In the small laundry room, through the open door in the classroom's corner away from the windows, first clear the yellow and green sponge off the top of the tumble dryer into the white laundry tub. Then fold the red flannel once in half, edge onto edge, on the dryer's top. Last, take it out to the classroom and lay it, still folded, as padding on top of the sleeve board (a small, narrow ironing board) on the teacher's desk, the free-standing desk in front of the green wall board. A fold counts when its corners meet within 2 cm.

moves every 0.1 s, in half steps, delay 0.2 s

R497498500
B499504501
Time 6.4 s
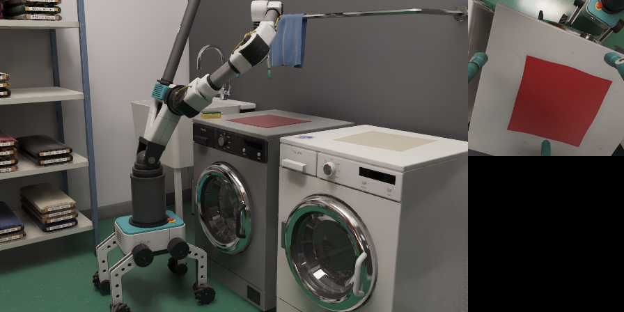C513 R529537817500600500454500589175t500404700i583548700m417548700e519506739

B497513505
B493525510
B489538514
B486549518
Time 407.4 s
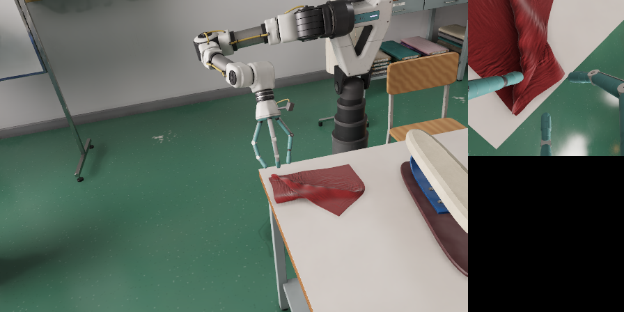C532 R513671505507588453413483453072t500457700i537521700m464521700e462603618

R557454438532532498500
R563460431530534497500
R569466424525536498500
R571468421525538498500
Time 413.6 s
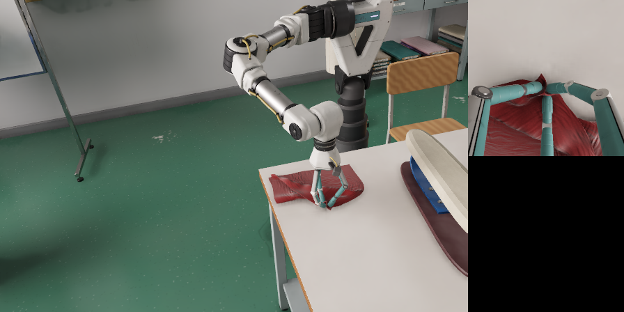C532 R545692475501600500405501532009t500486699i506503701m491507700e493592544

Ri496498498m501498499
Rt500507498i488494495m509494496
Rt500513496i481490491m517489493
R502500507t500515495i478488489m521487492
R503488513500496500500t500512496i480490491m518489493
R505470520500492502500t500510496i482492491m516491493e492484508
R508448533500484502500t500510497i483493492m515492494e483474516
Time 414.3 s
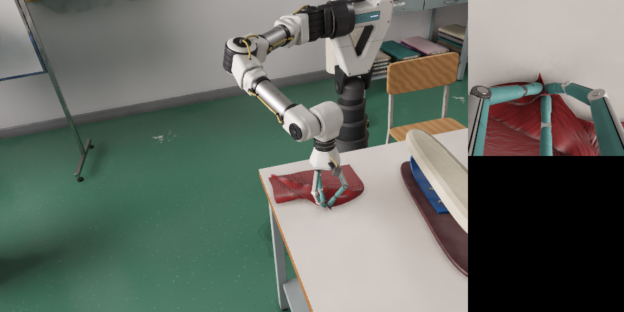C532 R545692476501600500405501532004t500488698i505500700m492505699e493592544

R514432543497476503500t500509497i483494493m514492494
R520428552495470505500t500508497i484494493
R525434558492464508500m514493495
R528446561489462510500t500508498i485495494m513493495
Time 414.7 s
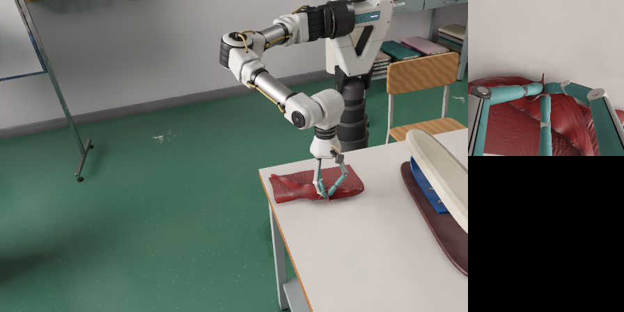C532 R546684481499600499403500523004t500489698i505499700m491504699e491588546

R530460561486458513500
R529476557486458515500t500507498
R529490555485458519500
R530502551485460519500m513494495
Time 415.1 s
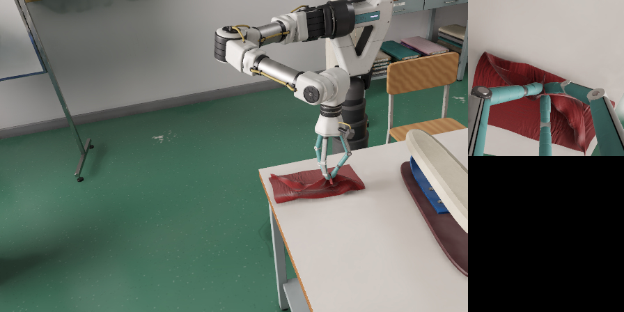C532 R550676490494599491400494500004t500489698i505499700m491504699e487584551

R531510549484462521500
R529516547484462521500e516490485
R528520544484464521500
R524520537487470519500
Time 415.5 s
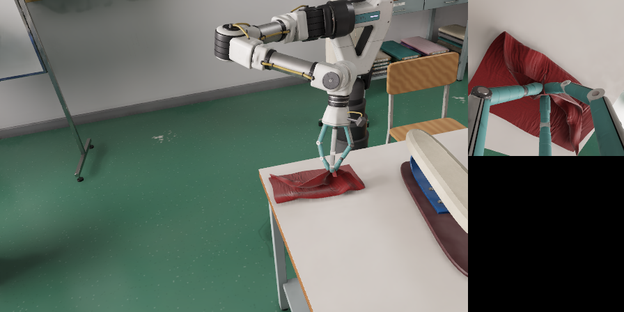C532 R555676498486597479404482478004t500489698i505499700m491504699e487583551

R517516529490476514500
R510510517494486509500
hold
hold
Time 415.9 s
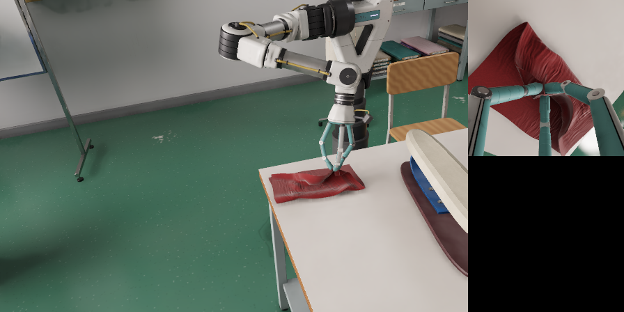C532 R558679503481593469412470463004t500489698i505499700m491503699e491581547

hold
hold
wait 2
R513504514495496505500e509510490
R525510525489492512500
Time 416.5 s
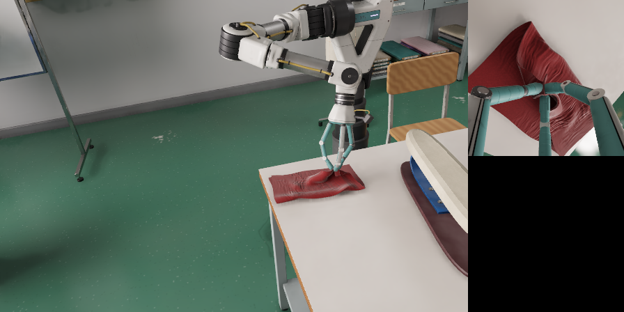C532 R558680503481593468413469462004t500489698i505499700m491503699e492581546

R536518536483488518500
R544516540482486520500
R541518541482484520500
R537514534483486516500
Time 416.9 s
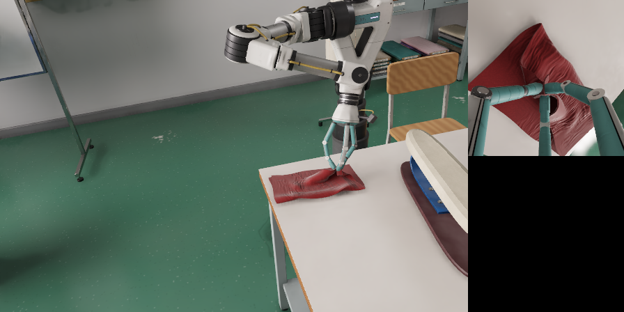C532 R562682506476589461417461460004t500489698i504499700m491503699e496582542

R523510522
R514504512495496505500
hold
R501498504
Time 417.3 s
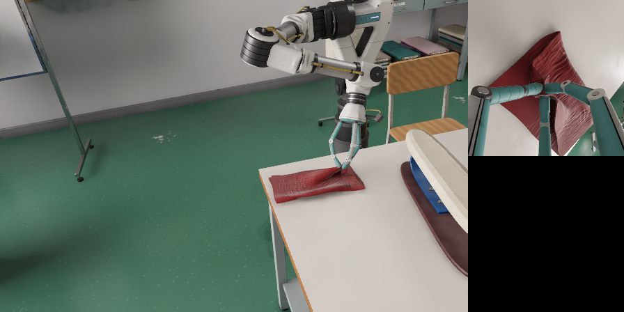C532 R567684510472583452424450459004t500489698i504499700m491503699e509584533

hold
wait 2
R503506511495500505500
R505514520488500507500
R508520527483500510500
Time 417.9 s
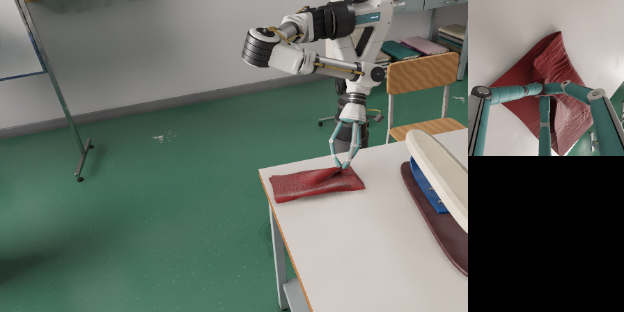C532 R567684511471583452424450458004t500489698i504499700m491503699e509584532

R510518527483500510500
R507512520488500507500
hold
hold
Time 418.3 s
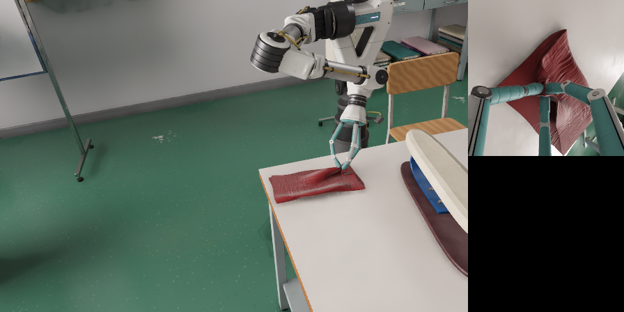C532 R567687514467578446427443462004t500489698i504500700m491503699e517588528

hold
hold
R503498503t500504498i490497495m510496496
R505496503t500493500i504505498m498503499
R507496504t500483501i518514500m486510500
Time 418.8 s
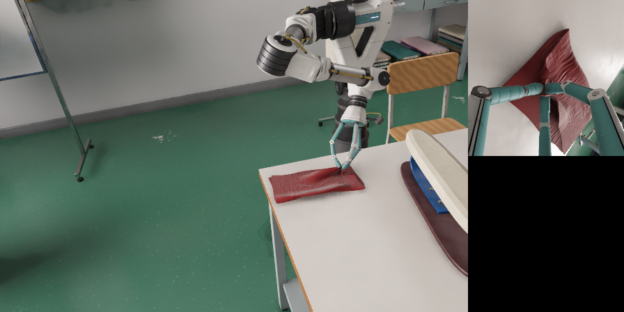C532 R568687515466576444428441464004t500489698i504500700m491503699e520589526

R509496504t500481502i522515501m482511501
Rm486509501
R507498504m494504500
R507498504
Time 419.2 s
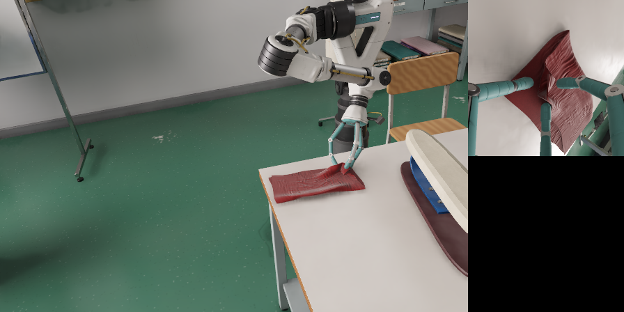C532 R569687515466576444428441464044t500471700i524514700m476514699e521589526

R507496506
R507496506
R507496506
R507498504
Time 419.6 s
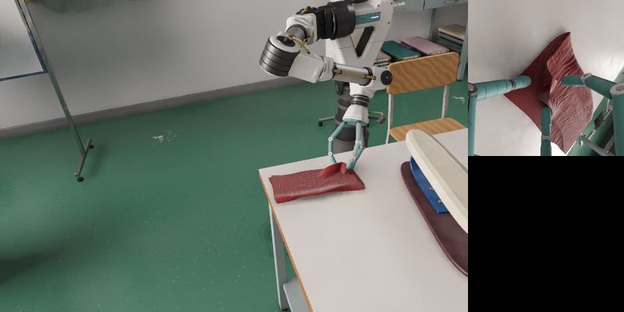C532 R570687515466576444428441464050t500469700i527516700m472516699e522590525

R507498504
R507498504
R507496504
hold
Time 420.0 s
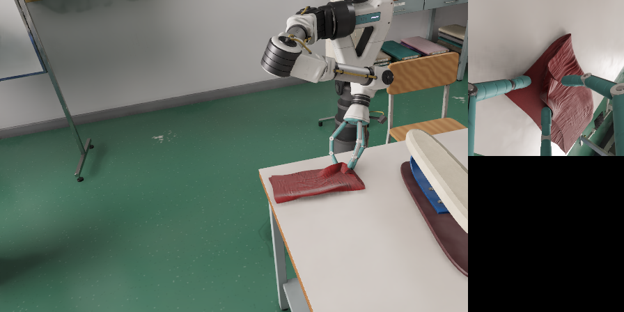C532 R571687516466576444428441464050t500469700i527516700m472516699e523590525

hold
hold
R504490517t500497500i502501500m498501501
R504480532t500492500i507504500m493504501
R500454539508502494500t500490500i509505500m491505500
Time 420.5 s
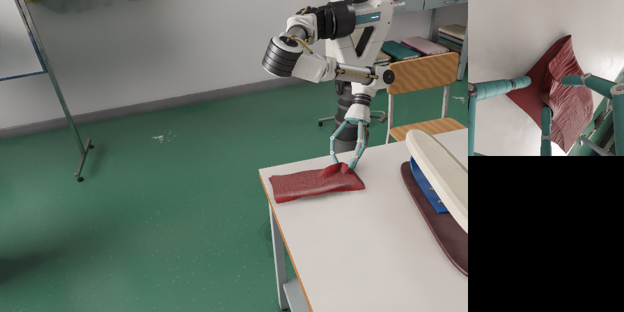C532 R571687516466576444428441464050t500469700i527516700m472516699e524590525

R492430533516506487500e432446532
R483414510524510479500
R480414489529512476500
R483424463531512475500
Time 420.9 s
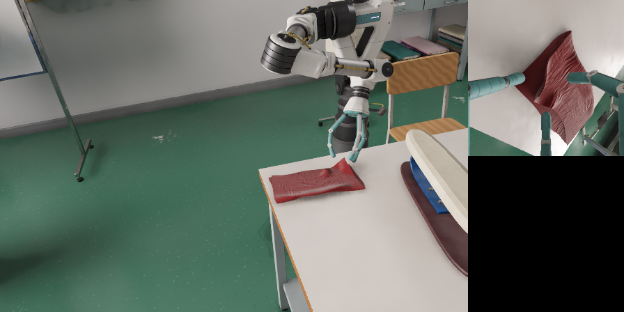C532 R571681521468579447426445463070t500459700i536521700m464521700e521587526

R484436442533512475500
R488448427533512475500
R489458415533514475500
R490462411531514475500
